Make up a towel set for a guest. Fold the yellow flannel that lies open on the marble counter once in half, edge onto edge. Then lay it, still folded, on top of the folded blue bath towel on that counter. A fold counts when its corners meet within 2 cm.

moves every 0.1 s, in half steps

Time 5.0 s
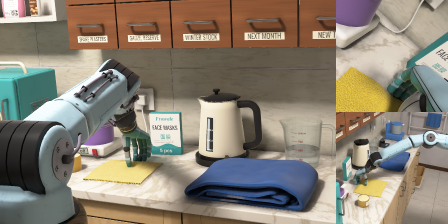C513 R462637679499600497535503594046t515514624i521575625m504575625r488575622l472577609e464553563

Rt500503500r500498500l500498500
Rt501509499i500496500m500498500r500494500l500495500
Rt501514498i500493499m500496499l500494500
Rt501516497i500492498m500496499
Rt501514498i500493499m500495500r500496500l500496500
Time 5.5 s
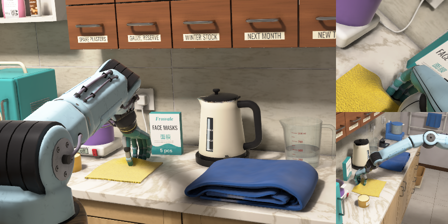C513 R462637679499600497535504594028t515526623i521567624m504571624r488569622l472571609e464553563

Ri500495500m500496500r500496500l500496500
R499498498t501506499i500496500m500496500r500496500l500496500
R499496498t501506499i500495499m500495499r500495500l500495500
R499488498t500506499i500495499r500496500
R499476496m500496500r500496500l500496500
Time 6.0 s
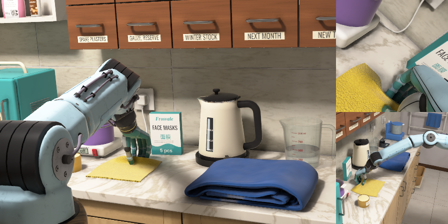C513 R462637679499600497535504594012t516536622i521560623m504564624r488562622l472564609e464553563

R497462490502500499500t500504499i500497500m500497500r500497500
R494452482503500498500t500504499i500497500m500497500r500497500l501497500
R490446473506500498500i500497500m500497500r500497500l501497500
R485450462510500497500t500503500i500497500m500497500
R481460450515500494500t500504500i500497500m500497500r500497500l500497500
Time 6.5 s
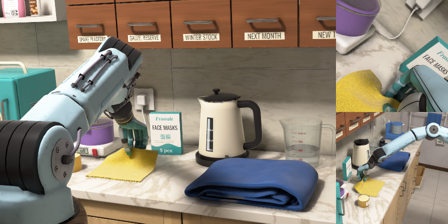C513 R460627674500600502535498594005t516538621i521558624m504560624r488558622l473560609e467540560

R479474441521500492500i500496499e457382472
R480486438523500491500t500505499i500495499m500497500r500497500l500497500e444396474
R482498439523500491500t500506499i500494499r500497500l500497500e452422478
R485508442523502491500t500506498m500497499e480452483
R481510454522500494500t500507498i499494498m500497499r500497500l500498500e499474488
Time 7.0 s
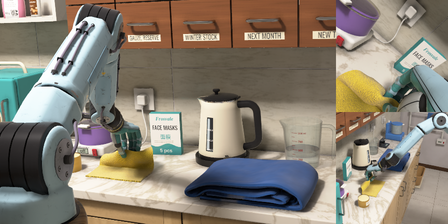C513 R457626662508598519534480592003t516539622i521557625m504557624r488554622l472556609e458519555

R486506473i499493497m500496499l500498500e504490495
Rt500507498i499493498e500496497
hold
Rt501508497r500499500l500499500
Rt501509497i500492497m500497499l500499500
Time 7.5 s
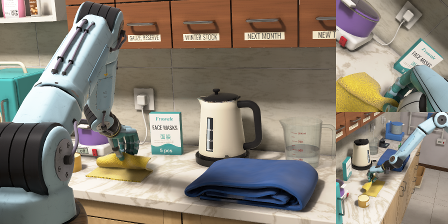C513 R456627660509597523534475591002t516539623i521556625m504556625r488552622l472554609e459518554

Rr500499500
Rl500499500
Rm500497499r500499500
hold
hold
